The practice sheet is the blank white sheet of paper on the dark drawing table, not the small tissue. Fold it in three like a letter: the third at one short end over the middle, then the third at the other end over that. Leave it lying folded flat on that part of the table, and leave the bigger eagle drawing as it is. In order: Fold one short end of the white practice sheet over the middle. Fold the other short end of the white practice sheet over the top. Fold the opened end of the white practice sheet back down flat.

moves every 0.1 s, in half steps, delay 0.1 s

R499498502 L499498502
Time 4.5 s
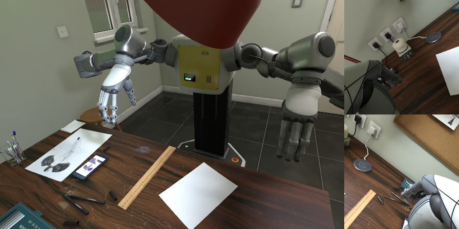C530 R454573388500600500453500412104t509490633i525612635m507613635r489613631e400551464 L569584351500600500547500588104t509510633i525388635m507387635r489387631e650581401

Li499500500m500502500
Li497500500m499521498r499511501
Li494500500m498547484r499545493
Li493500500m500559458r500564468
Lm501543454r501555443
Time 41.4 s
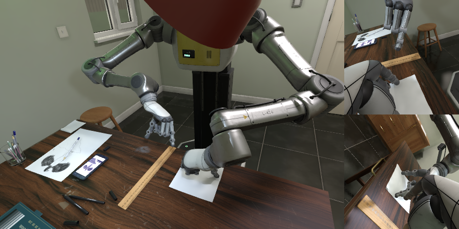C530 R476611397480592465584497445073t509490633i516611635m507547580r489543572e399563481 L513627370513594531594499465074t509511633i517388634m507453580r489456571e606568382

R375488533507508498500
R375488533509506499500
R383488529507506498500
R427492520504504500500
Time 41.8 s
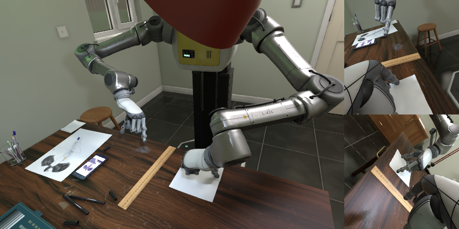C530 R449609404480593471581499441073t509490633i516611635m507547580r489543572e387547499 L513627370513594531594499465075t509511633i517388634m507453580r489456571e606569382

R474496507
Lt501495501
hold
hold
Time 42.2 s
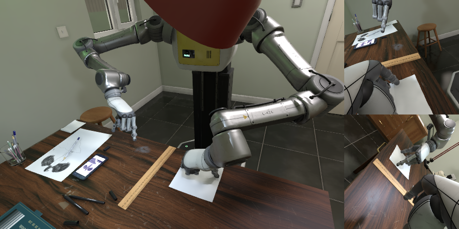C530 R442608406480594472580500440073t509490633i516611635m507547580r489543572e385541505 L513627370513594531594499465074t509511632i517388634m507453580r489456571e606569382

Lt501494501
Lt501493502
R502500501
Lt501495501
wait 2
Rt500501500
Rt502515504i502510496m499500509r500500502
Rt508553504i505521491m498514537r500499519
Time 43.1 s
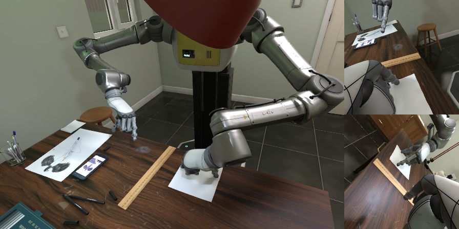C530 R443609406480594472580500440073t509490633i516611635m507547580r489543572e385541505 L513627370513594531594499465072t509509633i517388634m507453580r489456571e606568382

Rt515586489i509537477m497563555r496529552
Rt518592471i510535475m498610526r493585549
Rt514567465i507522482m500599497r493607517
Rt508535474r496580487
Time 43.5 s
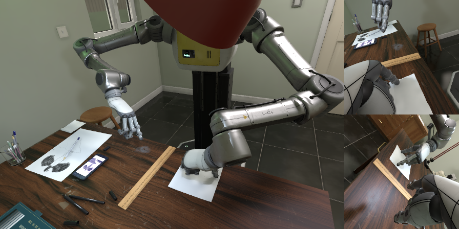C530 R443609406480594472580500440039t522569628i525642618m504605637r486570624e385541505 L513627370513594531594499465072t509508633i517388634m507453580r489456571e606568382

Ri502505494
Rt501505495i501506493m500508491r499511490
Rr499508492
Rm500505495
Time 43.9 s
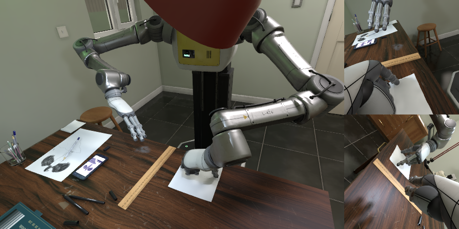C530 R443609406480594472580500440036t530603603i528650611m505661615r481651611e385541505 L513627370513594531594499465072t509508633i517388634m507453580r489456571e606568382

hold
hold
hold
hold
hold
